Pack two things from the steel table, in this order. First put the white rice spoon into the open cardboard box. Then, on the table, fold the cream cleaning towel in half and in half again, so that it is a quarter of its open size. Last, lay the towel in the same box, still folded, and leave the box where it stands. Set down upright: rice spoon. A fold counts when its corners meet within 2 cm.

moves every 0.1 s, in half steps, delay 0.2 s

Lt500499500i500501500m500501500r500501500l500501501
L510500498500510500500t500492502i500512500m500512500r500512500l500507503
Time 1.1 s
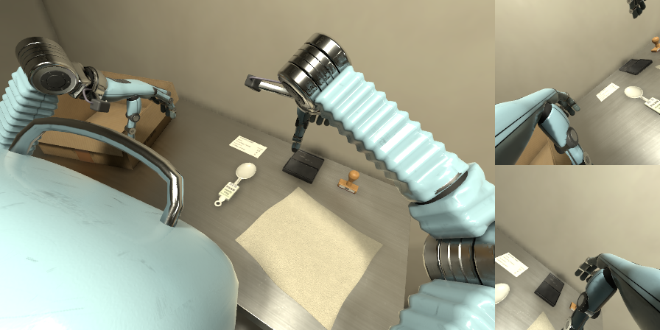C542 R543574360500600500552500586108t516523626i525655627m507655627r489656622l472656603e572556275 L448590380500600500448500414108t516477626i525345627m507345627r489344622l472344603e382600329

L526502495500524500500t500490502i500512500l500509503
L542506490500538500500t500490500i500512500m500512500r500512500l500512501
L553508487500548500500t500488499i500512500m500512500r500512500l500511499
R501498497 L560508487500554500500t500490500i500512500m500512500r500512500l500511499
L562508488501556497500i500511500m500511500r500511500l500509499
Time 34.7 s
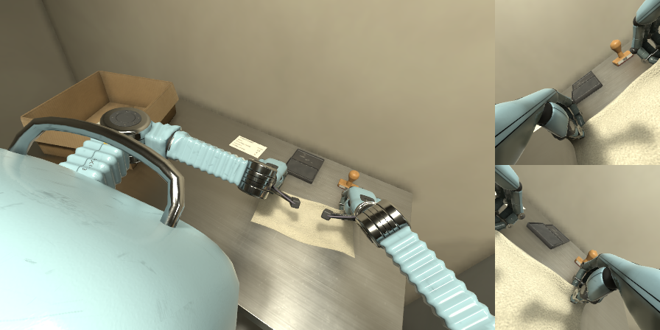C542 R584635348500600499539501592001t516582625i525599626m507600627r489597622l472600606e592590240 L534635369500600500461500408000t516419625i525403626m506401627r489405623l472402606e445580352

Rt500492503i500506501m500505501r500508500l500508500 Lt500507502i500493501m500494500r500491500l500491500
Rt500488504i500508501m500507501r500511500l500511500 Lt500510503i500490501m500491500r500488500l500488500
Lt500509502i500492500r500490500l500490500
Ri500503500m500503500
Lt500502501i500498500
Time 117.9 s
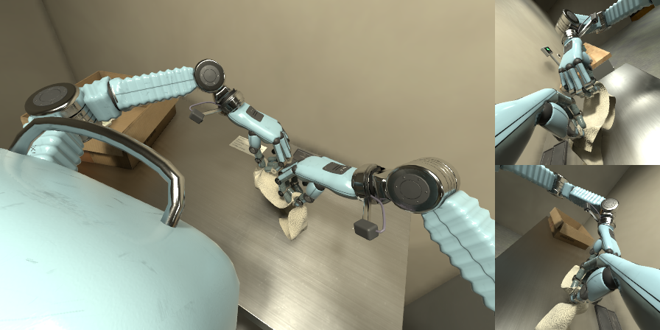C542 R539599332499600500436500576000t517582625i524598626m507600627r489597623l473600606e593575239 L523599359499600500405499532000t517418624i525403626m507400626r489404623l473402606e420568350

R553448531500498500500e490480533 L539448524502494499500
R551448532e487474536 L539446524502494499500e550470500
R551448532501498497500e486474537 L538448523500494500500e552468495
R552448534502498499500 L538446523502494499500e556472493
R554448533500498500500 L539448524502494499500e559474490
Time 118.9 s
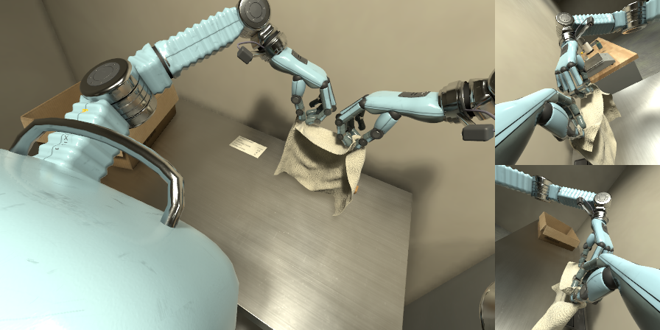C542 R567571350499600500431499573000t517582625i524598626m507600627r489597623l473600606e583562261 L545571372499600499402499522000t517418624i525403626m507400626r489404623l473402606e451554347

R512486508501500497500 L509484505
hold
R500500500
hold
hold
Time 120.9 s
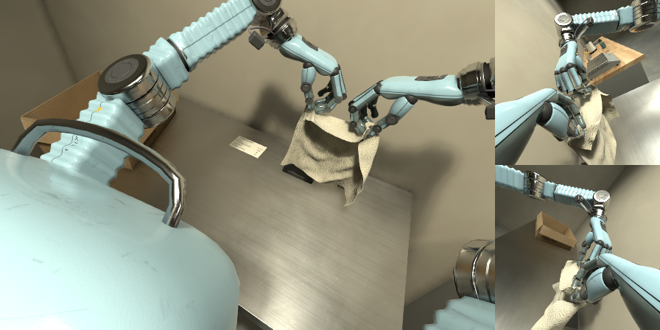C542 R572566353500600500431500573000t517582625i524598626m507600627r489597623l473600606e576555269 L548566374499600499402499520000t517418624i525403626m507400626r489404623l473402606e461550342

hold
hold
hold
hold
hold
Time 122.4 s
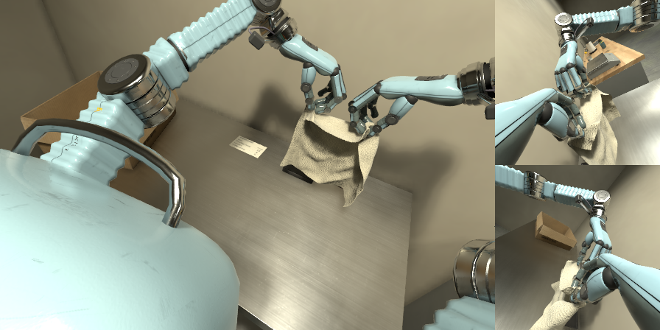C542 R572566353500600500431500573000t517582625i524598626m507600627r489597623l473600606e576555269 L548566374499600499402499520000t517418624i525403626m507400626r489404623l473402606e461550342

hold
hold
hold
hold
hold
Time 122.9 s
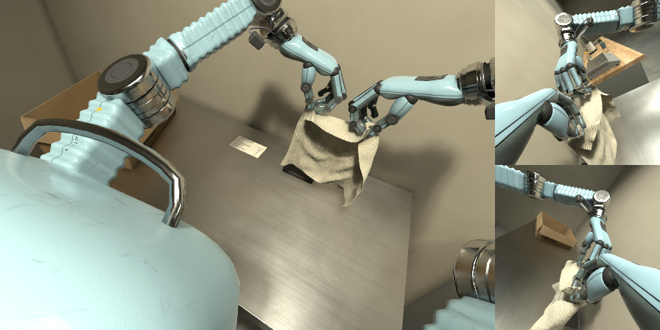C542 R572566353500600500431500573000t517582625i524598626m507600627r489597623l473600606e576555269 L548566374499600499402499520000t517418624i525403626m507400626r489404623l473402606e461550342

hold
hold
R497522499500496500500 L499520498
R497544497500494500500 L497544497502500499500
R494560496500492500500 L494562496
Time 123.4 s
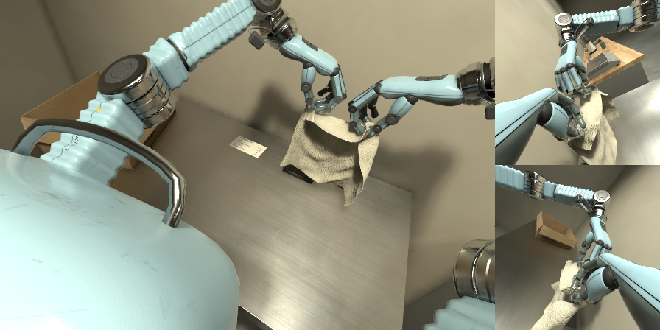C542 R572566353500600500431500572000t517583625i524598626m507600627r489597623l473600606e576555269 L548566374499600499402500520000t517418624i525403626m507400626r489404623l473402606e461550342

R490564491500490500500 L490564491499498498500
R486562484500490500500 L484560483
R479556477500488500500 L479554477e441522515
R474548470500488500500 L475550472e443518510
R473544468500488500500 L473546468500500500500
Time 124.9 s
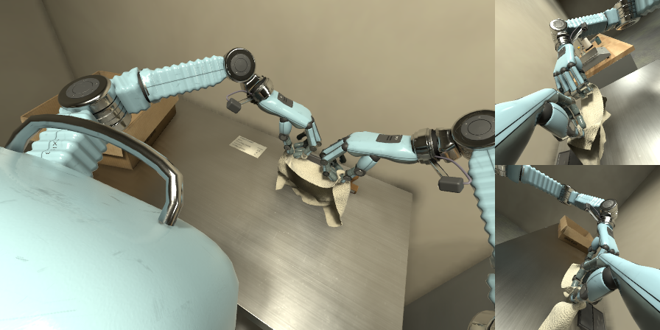C542 R564593343500600500419500559000t517583624i524598626m507600627r489597623l473600606e587575257 L540593364500600500402500519000t517418624i525403626m507400626r489404623l473402606e435563351

R464454468501508497500 L456454460500506500500
R459452461502508499500 L450454452500506500500
R456460454501508502500 L450462446500506500500e449476488
R451474443498506501500 L447474438e443476484
R450488435 L447488434
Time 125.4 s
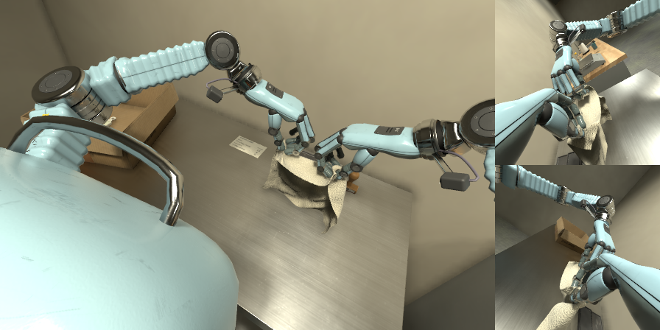C542 R555583336500600500423500564000t517583625i524598626m507600627r489597623l473600606e590571250 L530584355500600501403500523000t517418624i525403626m507400626r489404623l473402606e427560349

R451500434 L449502433
R460518443501500502500e509498441 L457518442
R470532456 L470532456
R488542483 L489542485
R507548512 L507548512
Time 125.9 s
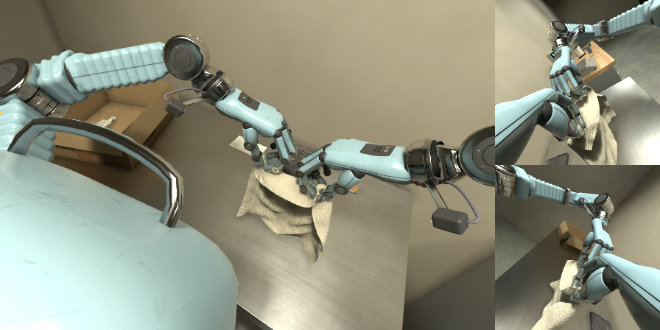C542 R543584320501600500425500566000t517583625i524598626m507600627r489597623l473600606e593569235 L518584339501600501403500524000t517418624i525403626m507400626r489404623l473402606e411556345

R519552529 L520552526
R524552531 L524552531
R526550534 L523550533
R528550538 L528550538e527520512
R528552540 L529552542
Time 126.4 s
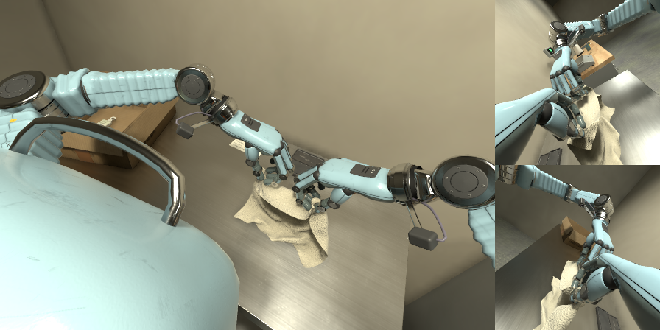C542 R546597324500600500425500566000t517583625i524598626m507600627r489597623l473600606e593575234 L521597343500600500403500524000t517418624i525403626m507400626r489404623l473402606e412562346

R530552539 L528550540
R530552539 L528550540
R528552540 L528550540
R528552540e492520527 L528552540
R530550539 L528552540
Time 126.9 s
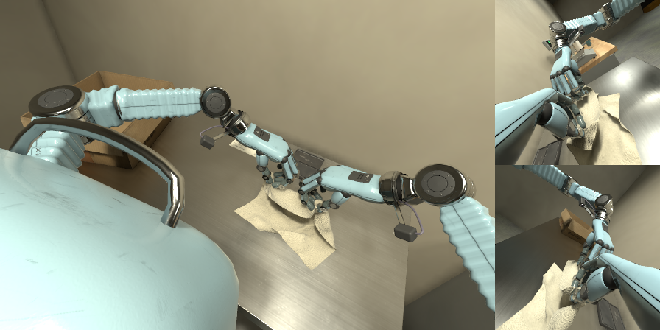C542 R554611336500600500425500566000t517583625i524598626m507600627r489597623l473600606e592583242 L529611354500600500403500524000t517418624i525403626m507400626r489404623l473402606e420570350

R530548539 L528550540
R528548540 L528546540
R527540536 L528540538
R526530534 L526530534
R523522532 L522522530
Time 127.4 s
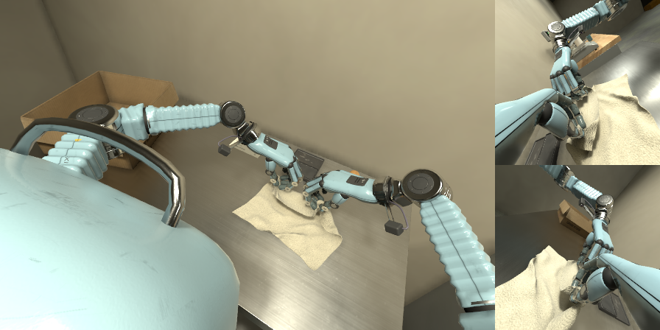C542 R562625347499600500425500566000t517583625i524598626m507600627r489597623l473600606e589590251 L537625366500600500403500524000t517418624i525403626m507400626r489404623l473402606e431579352

R518518525 L518516525e530508500
R510510513 L511508515e517500499
hold
L499500498
hold
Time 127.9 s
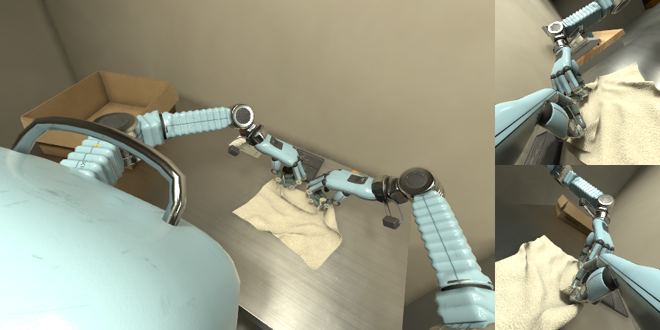C542 R567630353500600500425500566000t517583625i524598626m507600627r489597623l473600606e585592259 L542630372500600500403500524000t517418624i525403626m507400626r489404623l473402606e440583352

hold
R500498500
Rt500501500i500500501m500501500r500501500l500501500 Lt500499500i499500500r500499500l500499500
Rt500494502i500505501m500504500r500506500l499506501 Lt500504502i500495500m500496500r500493500l500493500
Rt500492502i500510501m500508501r500512500l500511500 Lt500507502i500489501m500491501r500488500l500488500
Rt500489501i500511500m500508500r500512500l500512500 Lt500509502i501488501m500490501r500488500l500488500
Rt500492500 Lt500506501r500492500l500492500
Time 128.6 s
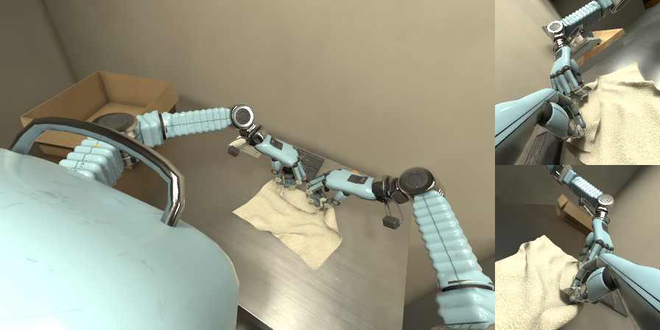C542 R567630353500600500425500566003t517581625i524600627m507602627r489599623l472602606e585592259 L542630372500600500403500524002t516419625i524402627m507400626r489402623l472399606e439583352

Rt499490501l500503500 Lt500506501
Rm500501500 Lt500503500
Lt500504500
Rt500498499 Lt500501500
Rt501504497 Lt500502499
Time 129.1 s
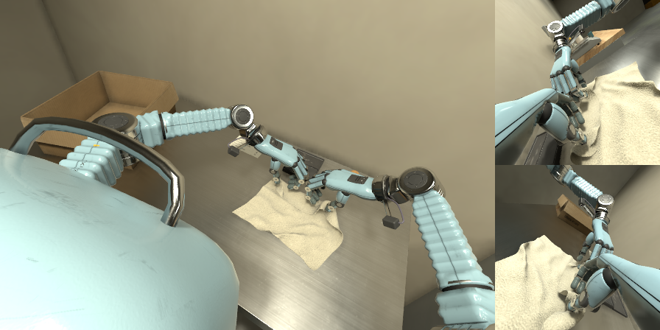C542 R567630353500600500425500566028t516565629i524611627m507610627r489611623l472614606e585592259 L542630372500600500403500524023t516430627i525390627m507390627r489390623l472387606e439583352

Rt501504498 Lt500500498
Lt500500499
R501488497t500495500i500506500m500506500r500506500l500506500 L498488501t500505500i500494500m500494500r500493500l500494500
R505468496t500494501 L495466502
R504458489500512500500t500494501 L488456499500494500500
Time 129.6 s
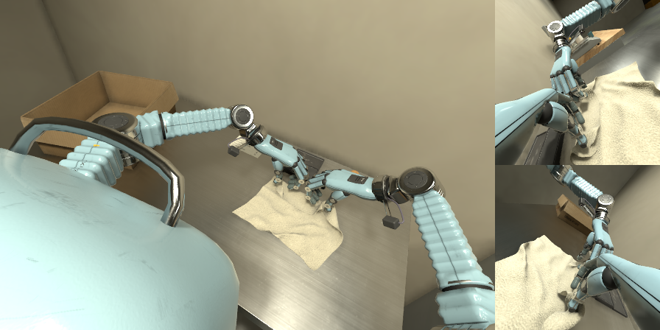C542 R567630353500600500425500566026t516568626i524611627m507610627r489611623l472614606e585592259 L542630372500600500403500524026t516433626i525390627m507390627r489389623l472387606e439583352

R499466478500530500500 L480466489500484500500
R493480470500544500500e533478420 L475480483500476500500
R490492467500552500500e529470413 L474490476499470498500
R487498466501554502500 L474498476499468498500
R487500464501554502500 L474500474500470500500e454454490
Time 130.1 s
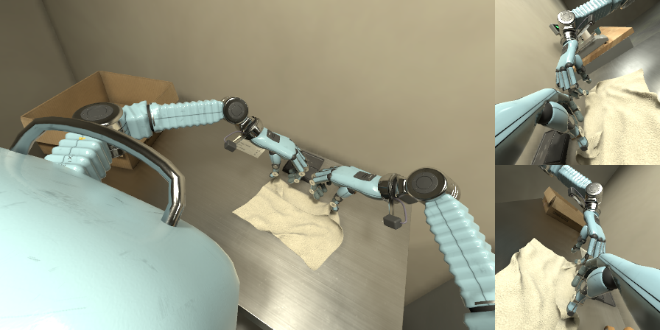C542 R568622349501600500440501580038t516562627i524616627m507616627r489617623l472620606e590587248 L538622371500600500401500513037t516438627i525384627m507384627r489383623l472381607e432577352

R487498464503554501500 L475500474500470500500
R485498465503554501500 L475500474499470498500
R485500465501554502500 L475500474499470498500
R488500468501556502500 L474500476499468498500
R490500467500556500500 L474500476498468501500
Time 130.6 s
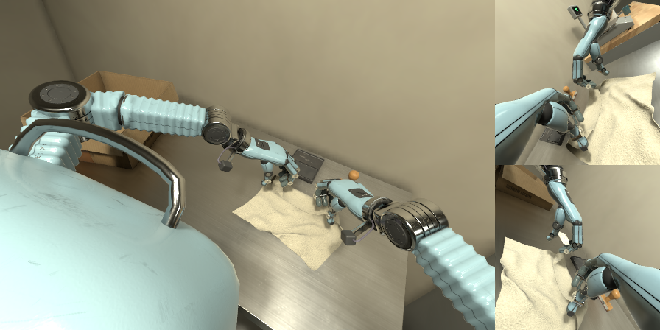C542 R564622340501600501487499599038t516562627i524616627m507616627r489617623l472620606e594578231 L531622364501600501401501484037t516438627i525384627m507384627r489383623l472381607e420566349

R488498468500556500500 L476498476498468501500
R488500468500556500500 L476502476500470500500
R488508468500554500500 L476508476500470500500
R490518467497552499500 L474518476500472500500
R490532467497546499500 L474532476500474500500e504518505
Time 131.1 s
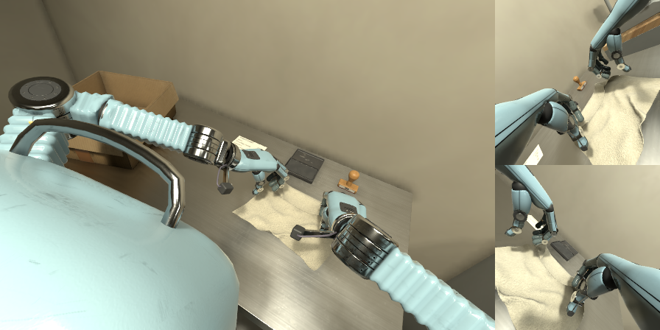C542 R561622331501600502539498592038t516562627i524616627m507616627r489617623l472620606e594580235 L524622357502600501411502455037t516438627i525384627m507384627r489383623l472381607e415565348

R491538469497538499500 L478536479500478500500e507516506
R492536473497532499500 L481534482500484500500
R495526483497522499500 L488524488500490500500
R497514493 L495512493
R501504497 L499502498
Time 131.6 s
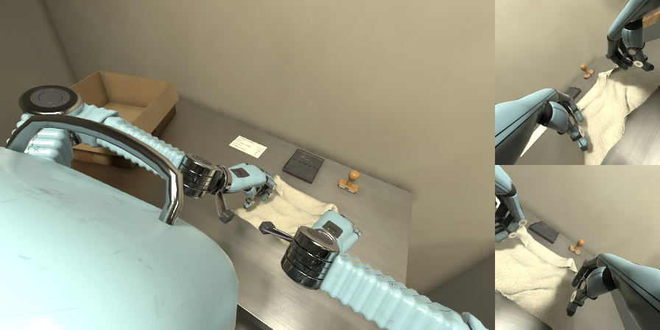C542 R558629322502600503572497569038t516562627i524616627m507616627r489617623l472620606e590588248 L518629352503600502423504436037t516438627i525384627m507384627r489383623l472381607e416570349

hold
hold
R500506500 L500506500
R500520500 L501516502499500503500
R500528500 L501518502
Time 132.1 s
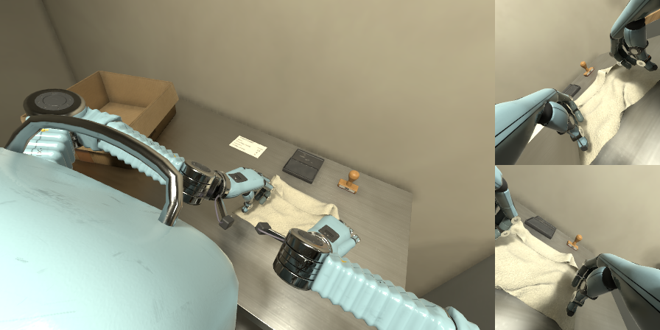C542 R558631321502600502575497567038t516562627i524616627m507616627r489617623l472620606e590589250 L517631351503600502424503435037t516438627i525384627m507384627r489383623l472381607e416571349

R500526500 L501512502
R499518498
R499512498 L499502498
R500508500
L500502500
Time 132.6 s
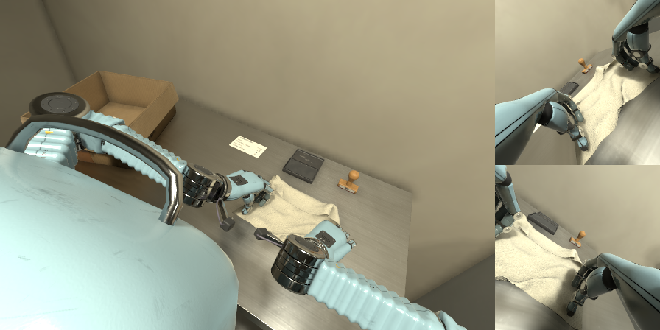C542 R558637321502600502575498567038t516562627i524616627m507616627r489617623l472620606e589593249 L518634351501600501424502435037t516438627i525384627m507384627r489383623l472381607e417573350

L500504500
L500504500
Rt500502500i500499500r500494500l500494500 L501504502t500498500i500501500m500501500r500503500l500502500
R503506501t500504500i500497500m500499500 L503502503t500496500i500503500
R505504502t501507500i500495500m500497500 L503502503t500499500i500501500r500504500l500504500
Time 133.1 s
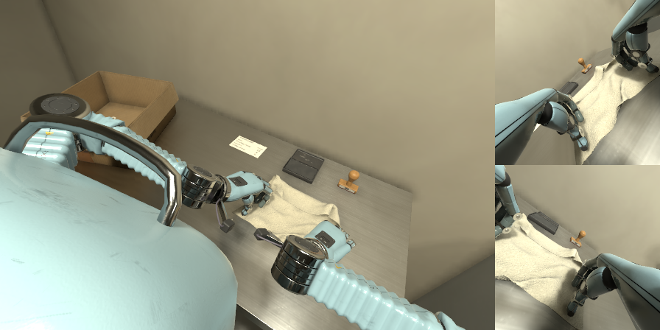C542 R558637322502600502574498567038t516562627i524616627m507616627r489617623l472620606e589593249 L517635351501600502424502435037t516438627i525384627m507384627r489383623l472381607e417574350

R505504502t501508499i500495500 L506500504t500497500i500502500m500502500
R505506502t501507499i500496500m500497500r500498500l500498500 Lt500496499i500505500m500505500r500504500l500504500
R504504505t500508499i500494500m500494500r500495500l500495500 L503498503m500505500
R503504503t500506499i500495500r500495500l500495500 L504500505t500496502i500505500m500505500r500505500l500504500
R505506502t500505499i500496500m500496500r500496500l500496500 L504500505t500497501i500501500m500500499
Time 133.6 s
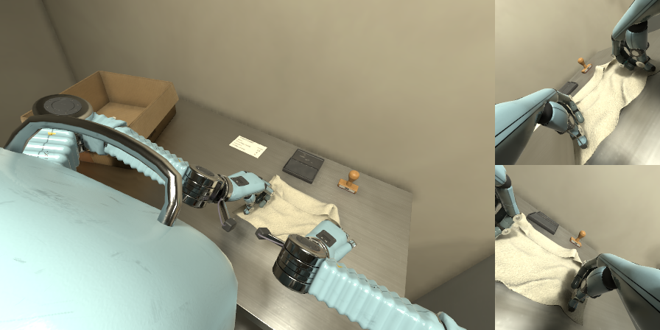C542 R559637322502600502574498567026t517570626i524611627m507613627r489611623l472613606e589593249 L518636352501600501424502435030t516433627i525388628m507387627r489388623l472386606e418574350

R505506502t500504501i500497500m500497500r500497500l500497500 L503500503t500498500i500502500m500501500r500505500l500504500
R505506502i500498500r500497500l500497500 L503498503i500504500m500505500
R505506502t500501500i500498500m500498500 L504500505t500496499i500505500m500505501r500504500l500505500
R505508502t500504498i500494500m500493500r500492500l500493500 L506502504t500497499i500505500m500505500l500503500
R505508502t500505498i500493500 L506502504t500497499i500505500m500505500r500504500l500504500
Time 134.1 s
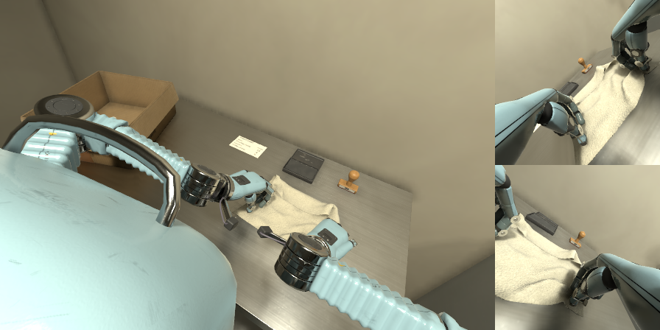C542 R560637323502600502574497567010t516579626i524604627m507606627r489604623l472607606e589593249 L519636353501600502424502435019t516428627i525393628m507392627r489395623l472391606e418574350

R503506503l500495500 L503500503t500497499i500501500m500500499
R503506503 L503500501t500495499i499501500m500500499r500504499l500504500
Rt500503499i499497500m500496500r500498500l500497500 Lt500496500i500506500m500505500r500505499l500505500
Rt501504499 Li500505500m500505501r500505500l500506500
R499508498i500497499r500498500 Lt500503501i500505500m500505501r500504500
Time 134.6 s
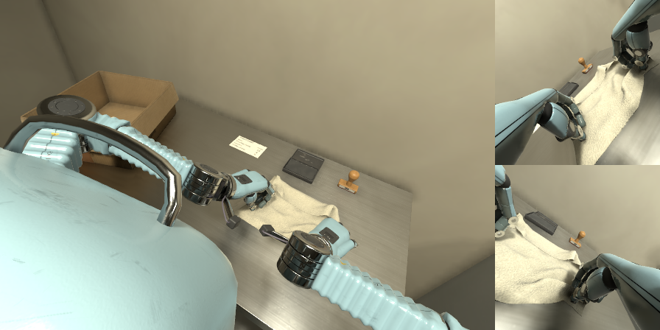C542 R561637324502600502574497567000t516583625i525598627m507600627r489596623l472599606e589593248 L520636354501600502424502435008t516422626i525399628m507397627r489400623l472397606e419574350

Ri500496499l500499500 L500502500t500495499i500503500m500505500
Rt501505498m499497499r499498500l500499500 L500504500t500497499i500501499m500500499
Rm499496499l500498500 L501506502t500494498i499502499m500500499
Rm500496499r500499500 L501506502t500493497i499504498m500501499
L500504500
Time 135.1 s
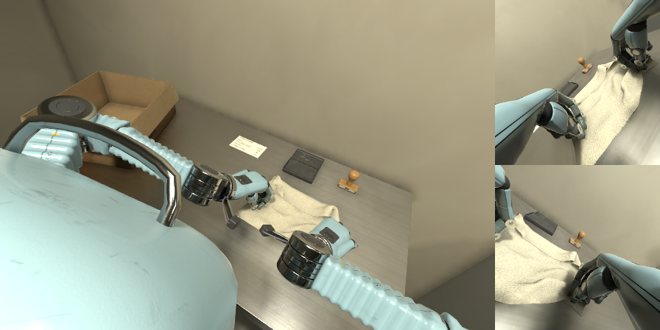C542 R561637324502600502574497567000t516583625i525597627m507599627r489594623l472597606e589593248 L520636354501600502424502435000t516418626i525406627m507404627r489405622l472403607e419575350

R502508499 L500502500t501497499i500503500r500504500l500504500
Lt501496499i499504500
Li499504499
Lt501495498i499504499m500502500r500502500
Lt501493497i499506499m500504500
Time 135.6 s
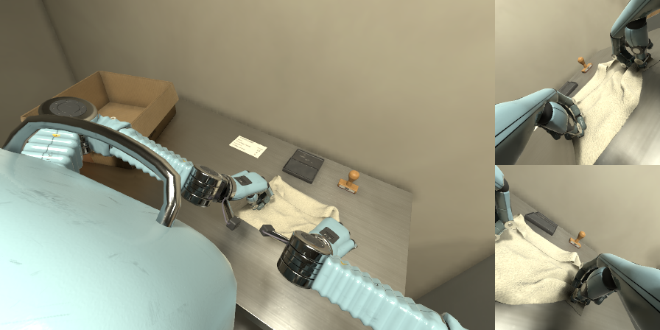C542 R561637324502600502574497567000t516583625i525597627m507598627r489593623l472595606e590593248 L520637354502600502424502435000t516416625i525406627m507404626r489408622l472406607e419575350

hold
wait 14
L498492496
L495486493500498500500t501498499i500502499m500499500r500496501l500497500
L492488491502496499500t500510502i501490500m500491500r499485501l499488501
L490494487503492497500t501516503i501483501m500487501r500477500l499482501
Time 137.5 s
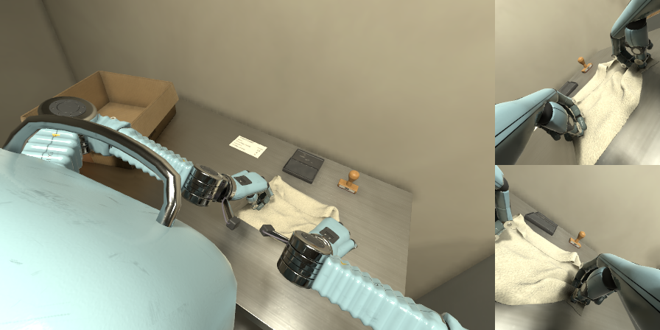C542 R561637324502600502574497567000t516583625i525597627m507598627r489593623l472595606e590593248 L520637354501600501424502435000t516415624i525407627m507406627r489410622l472407607e419575350

L493498490t500518503i500480500m499481500r500483500l501481499
Lt500514501i499486500r500488499l501487499
Lt499511500l501492499
Lt499509501m500498500
Lt500501500
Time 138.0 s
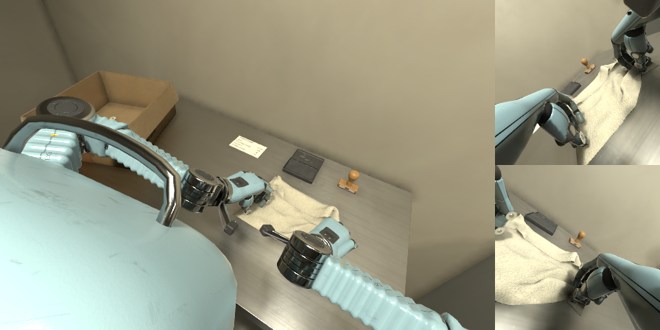C542 R561637324502600502574497567000t516583625i525597627m507598627r489593623l472595606e590593248 L518635351503600503427504432031t516433627i525386628m506386627r489387623l472384607e419575350

hold
Lt501496498
hold
L502506499
L503516501
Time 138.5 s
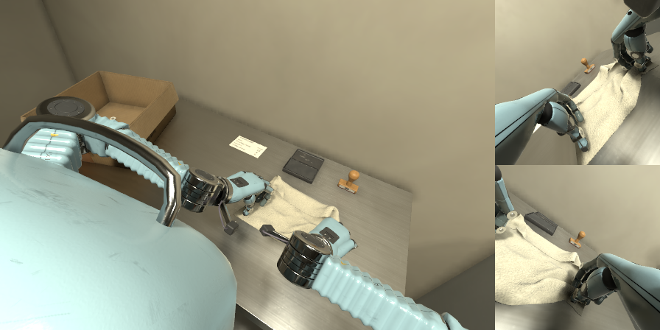C542 R561637324502600502574497567000t516583625i525597627m507598627r489593623l472595606e590593248 L518635351503600503427504432038t516438627i525384628m506384627r489383622l472380606e419575350

L501520502
L500514500
hold
hold
hold
